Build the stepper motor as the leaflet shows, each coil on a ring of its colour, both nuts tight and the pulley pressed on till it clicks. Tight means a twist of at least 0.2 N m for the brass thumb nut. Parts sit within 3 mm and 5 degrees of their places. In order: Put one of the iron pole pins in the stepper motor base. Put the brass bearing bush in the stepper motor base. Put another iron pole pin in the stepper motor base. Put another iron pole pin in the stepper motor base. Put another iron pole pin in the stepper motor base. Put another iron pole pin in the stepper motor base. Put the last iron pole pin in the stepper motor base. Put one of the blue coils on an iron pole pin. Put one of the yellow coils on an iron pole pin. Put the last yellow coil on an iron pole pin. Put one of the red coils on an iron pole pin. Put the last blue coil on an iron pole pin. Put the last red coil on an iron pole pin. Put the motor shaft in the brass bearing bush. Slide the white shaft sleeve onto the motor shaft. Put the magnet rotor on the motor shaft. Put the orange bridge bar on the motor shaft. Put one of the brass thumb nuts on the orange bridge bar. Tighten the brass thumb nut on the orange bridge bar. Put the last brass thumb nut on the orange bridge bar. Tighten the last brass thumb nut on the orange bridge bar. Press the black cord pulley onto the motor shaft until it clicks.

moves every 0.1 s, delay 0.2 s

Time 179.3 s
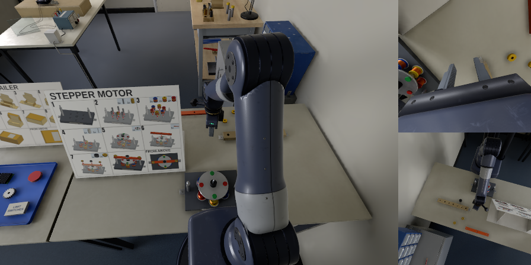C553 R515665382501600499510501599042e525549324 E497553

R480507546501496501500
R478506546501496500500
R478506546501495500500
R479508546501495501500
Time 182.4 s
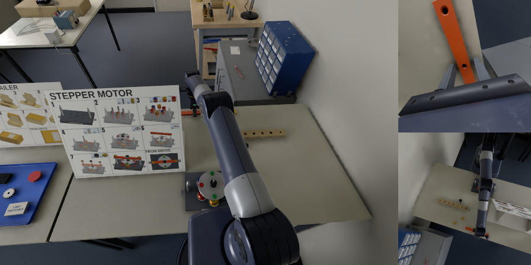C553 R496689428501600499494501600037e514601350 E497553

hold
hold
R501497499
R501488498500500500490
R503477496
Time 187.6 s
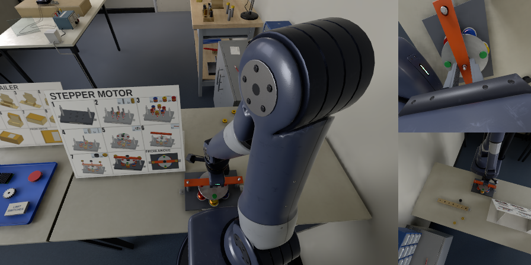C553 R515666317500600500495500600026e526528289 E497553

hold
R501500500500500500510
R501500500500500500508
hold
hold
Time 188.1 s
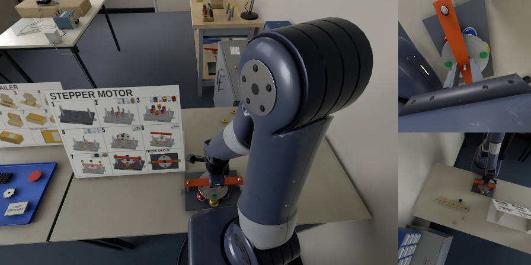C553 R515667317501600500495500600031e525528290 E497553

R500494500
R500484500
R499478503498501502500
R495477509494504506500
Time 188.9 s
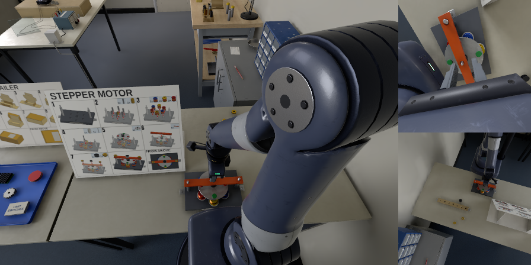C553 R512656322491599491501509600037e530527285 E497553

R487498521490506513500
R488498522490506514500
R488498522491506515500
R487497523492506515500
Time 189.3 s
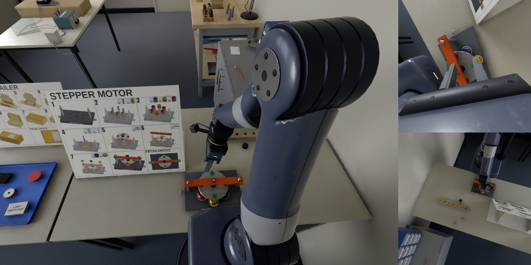C553 R506655331471593477508526596037e531531299 E497553

R487497524492505515500
R487497524492504515500
R486497524493504516500
R486496525494504517500
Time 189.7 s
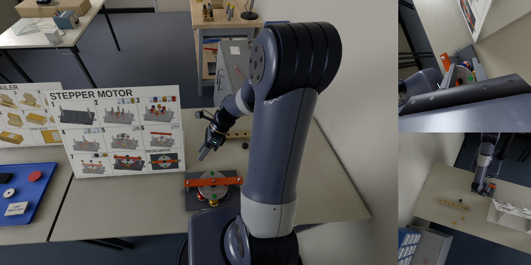C553 R501654341449580469507540591037e533539313 E497553

R487496525495503516500
R488496524496502516500
R489496521497502515500
R492497517499502511500
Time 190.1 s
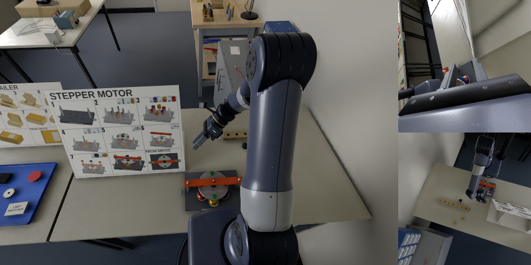C553 R495653353430563465501549587037e536548325 E497553

R495498511499501507500
R497498506500500505500
R499499503
hold
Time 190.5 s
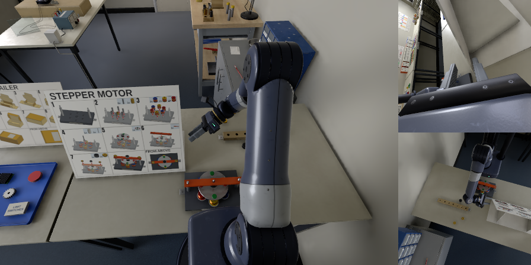C553 R492652359421551465494551586037e537554330 E497553

hold
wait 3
R500499498
hold
hold
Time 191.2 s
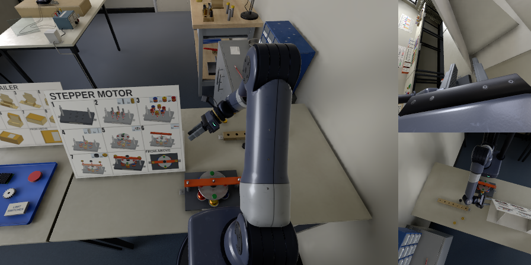C553 R491652360421550465494550586037e537554330 E497553

hold
R493504495
R486509492
R482511491
R481511490
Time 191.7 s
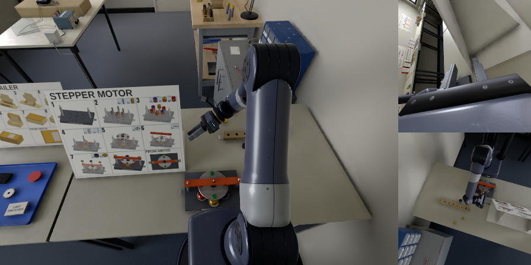C553 R489653359421550465494550586037e535554331 E497553

R482511490
R483510492
R489507494
R495503496
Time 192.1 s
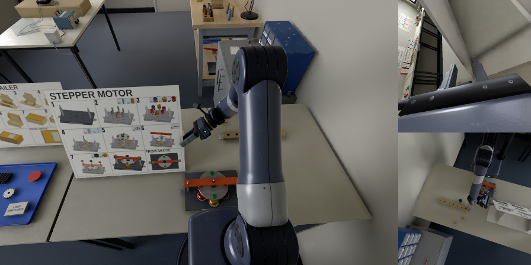C553 R481658355421550465494550586037e530556332 E497553

R499501498
R500500499
R500499499500500500463
hold
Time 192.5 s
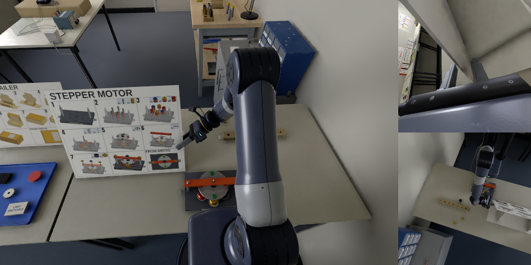C553 R478660354421550465494550586037e529557333 E497553

hold
hold
hold
hold
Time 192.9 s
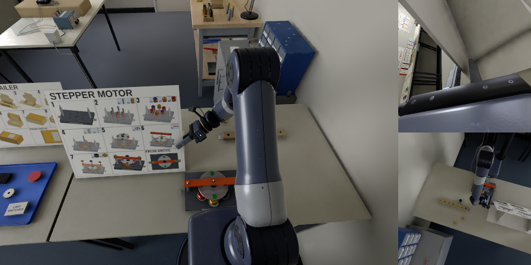C553 R478660354421550465494550586012e529557333 E497553

R502499499
R509500501
R518499503
R523499505
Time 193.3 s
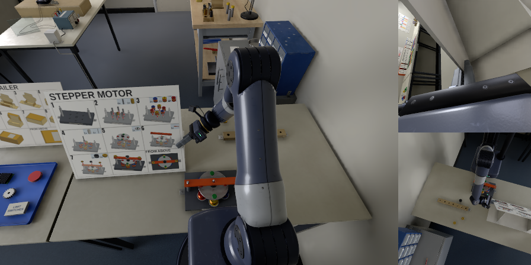C553 R479660354421551466494549587003e530556332 E497553

R525499505
R524499505
R524499505
R524499505
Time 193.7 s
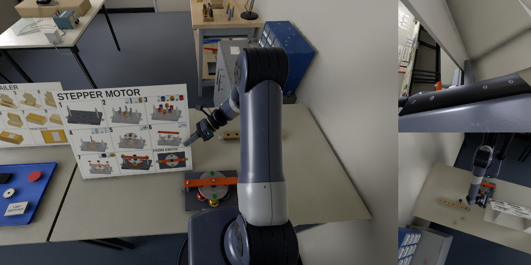C553 R489660356421551465493549587003e536557333 E497553

R525499505
R525499505
R524499505
R523499504
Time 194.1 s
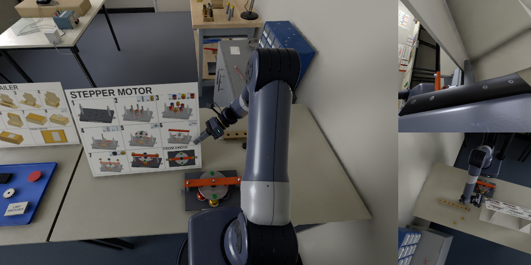C553 R499660359421551465493549587003e542558334 E497553

R521499504
R515499503
R509499502499501501519
R504499500
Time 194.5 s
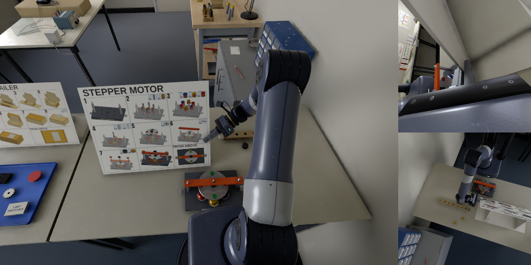C553 R509660361421551465494549587003e547560334 E497553

hold
hold
R501499500499500500510
R506496502
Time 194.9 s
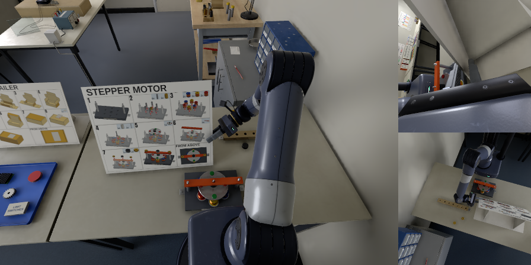C553 R510660361421550465494550586022e548560335 E497553

R512492504
R518488507
R521486509
R519488507
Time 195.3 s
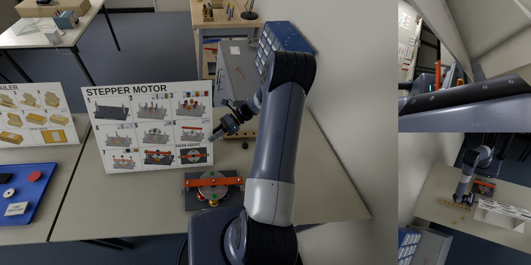C553 R514658363421550465494551586032e551560334 E497553

R514491505
R508494503
R504497501
hold
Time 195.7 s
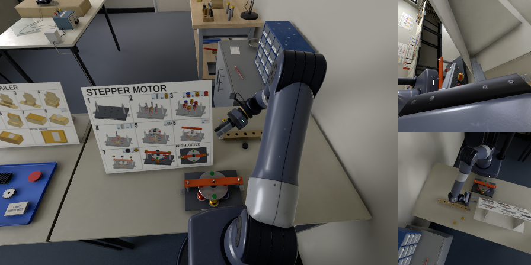C553 R521653366421550465494551586032e554559333 E497553

R500499499
hold
hold
R504502503501502497510
R509504508501505494500
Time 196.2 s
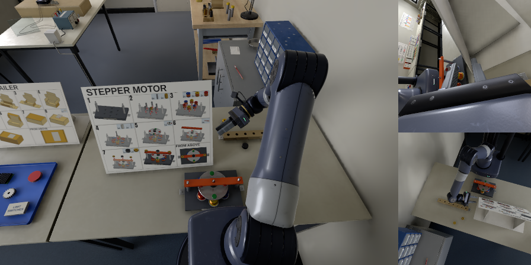C553 R522653366421550465494551586032e554559333 E497553

R515505513501507491500
R519508517501509487500
R519509519502510485500
R518509520502509485500
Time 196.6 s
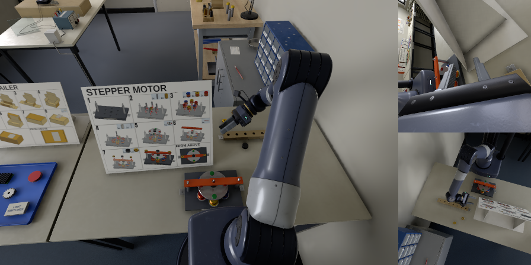C553 R528656372425560473509550586042e555558331 E497553

R518509521502509485500
R517510521502509484500
R514511520502508483500
R512511521502507483500
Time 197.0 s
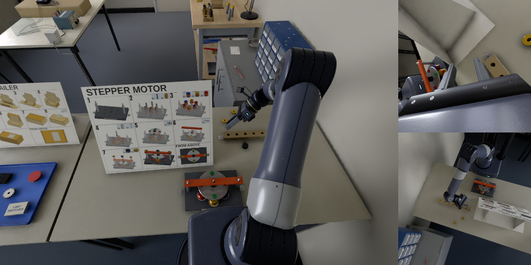C553 R536660381438577485532543584042e555557330 E497553

R511511522502507484500
R509511523503507484500
R504512524503507483500
R501512525502506482500
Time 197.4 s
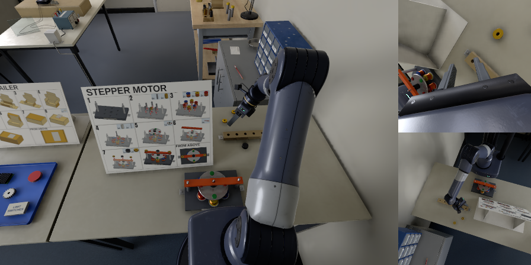C553 R540665391457590493550531581042e551557332 E497553

R497512526502505482500
R495513525502505483500
R494514524502504484500
R495516522502503485500
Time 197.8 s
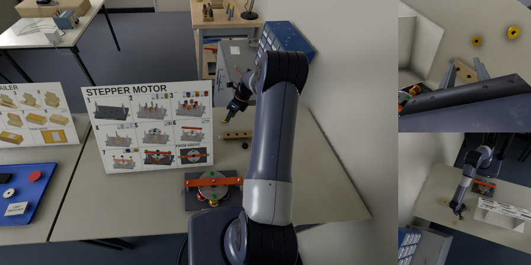C553 R540671402482598497563514577042e543562336 E497553

R497516516502502489500
R498515511501502492500
R500510505501501496500
R500505501
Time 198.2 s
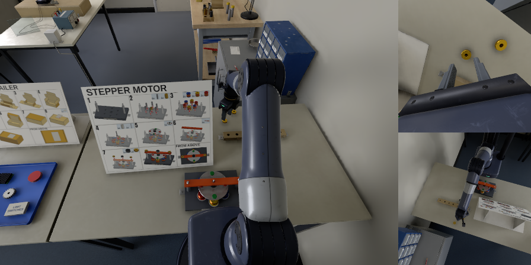C553 R538678410499600499567501574042e537569342 E497553

hold
R500500498
hold
hold
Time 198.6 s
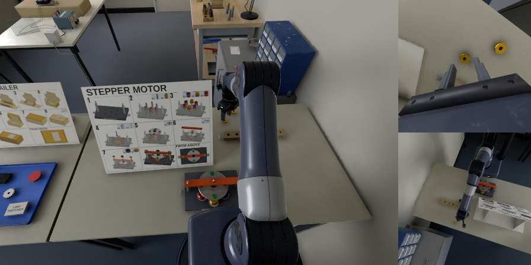C553 R538679411500600500567500574042e537570342 E497553

R500507500
R500515501
R500518501
R500515500
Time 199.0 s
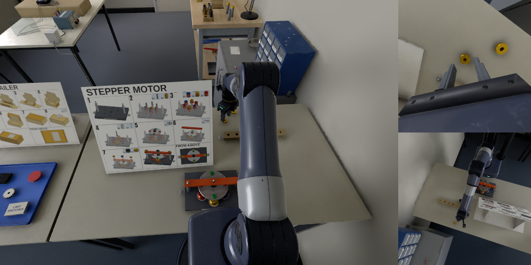C553 R538683411500600499567501574042e537573343 E497553

R500510499
R501505499
hold
hold
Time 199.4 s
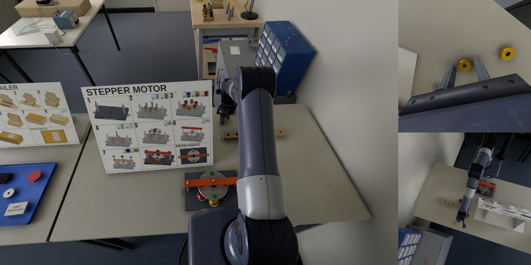C553 R538688411500600500567500574042e537576345 E497553

R500499499500500500477
hold
hold
hold
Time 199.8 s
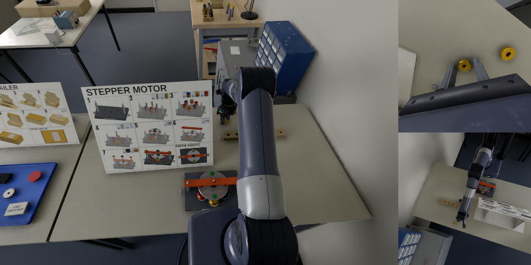C553 R538688411500600500567500574030e537576345 E497553

hold
hold
R501497499
R501488498500500500490
R502478495500499500500
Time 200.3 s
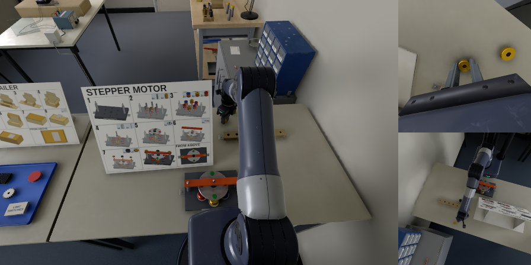C553 R538688411500600500567500574025e537576345 E497553

R507471482500496500500
R512470467500493500500
R516477455500491500500
R518487450499490500500
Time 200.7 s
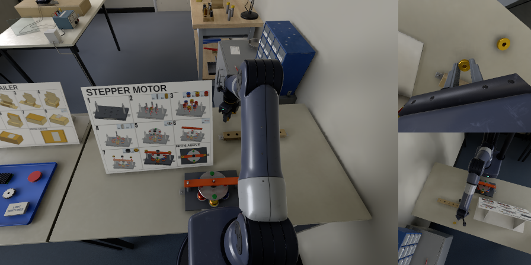C553 R541677403500600500563500578024e538563338 E497553

R519490448499490500500
R518490448500490500500
R519490447500489500500
R519491448499489500500
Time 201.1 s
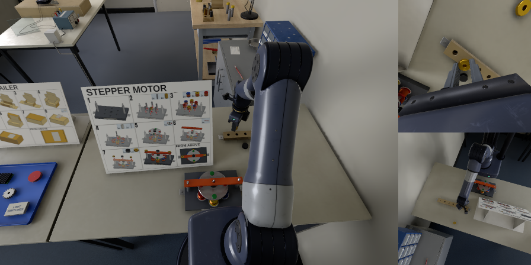C553 R548672382500600500550500587024e542549326 E497553

R518491449499489500500
R517490447499489500500
R510489447500488500500
R501489448500487500500
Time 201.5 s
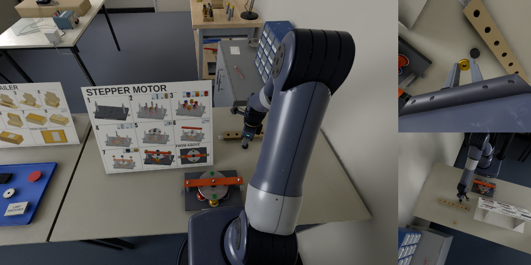C553 R556668359500600500534500594024e546539312 E497553

R488489451499486500500
R475488456499486500500
R463489464500487500500
R455490472500488500500
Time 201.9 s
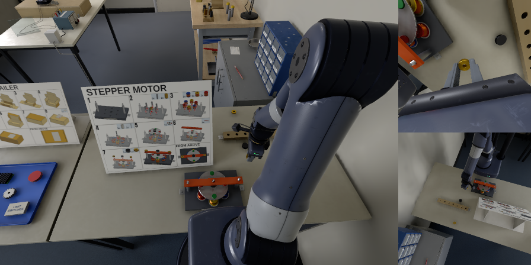C553 R551663338500600500514500599024e542531297 E497553

R451490479499489500500
R449490482499489501500
R448491483500489501500
R449491483500489501500
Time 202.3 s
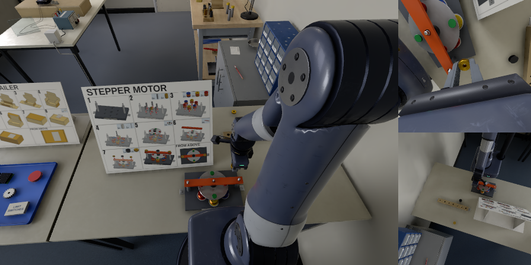C553 R530659328501600500497500600024e534527286 E497553

R448491483499489501500
R448491484499490501500
R450493485500491501500
R453496485500491501500
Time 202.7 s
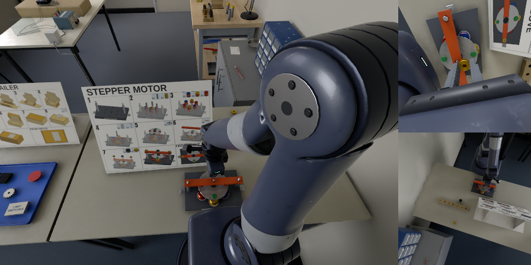C553 R507655321501600500481501598024e528526279 E497553

R463502488499492501500
R476507493499495501500
R488507497500498501500
R496505499
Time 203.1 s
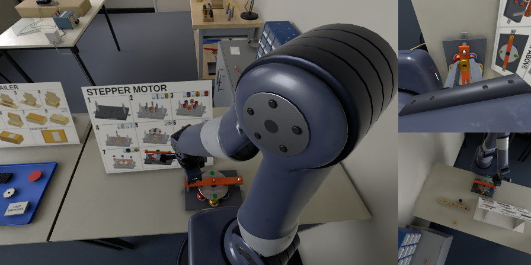C553 R491655316501600499470501595024e522527280 E497553

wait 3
R500500500
hold
R499504501
R499508502
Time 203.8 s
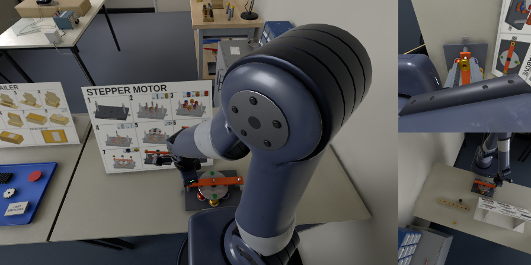C553 R490657315500600500469500595024e520527281 E497553

R500509501
R500508500
R501507500
R500505500
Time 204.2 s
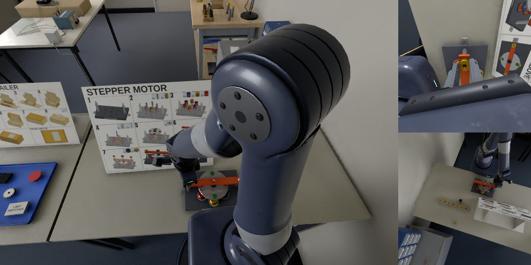C553 R490660316500600500469500595024e517528284 E497553

hold
hold
R499502500500522500500
R499502500500545500500
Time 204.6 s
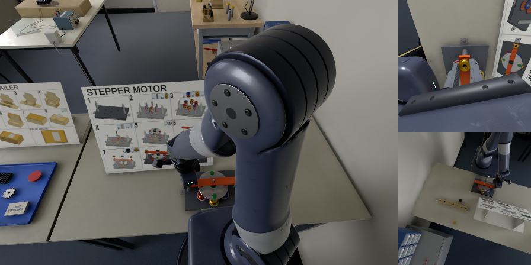C553 R490662316501600500469500595024e517529285 E497553

R499502500500554500500
R499502500501554500500
R499502500501555500500
R499502500500554500500
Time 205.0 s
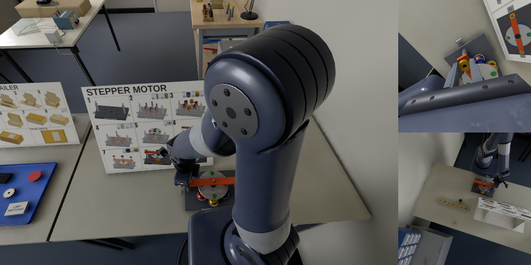C553 R490662316501600500541500591024e516529285 E497553

R499502500500555501500
R499502500501555500500
R499502500501554500500
R499502500500554501500
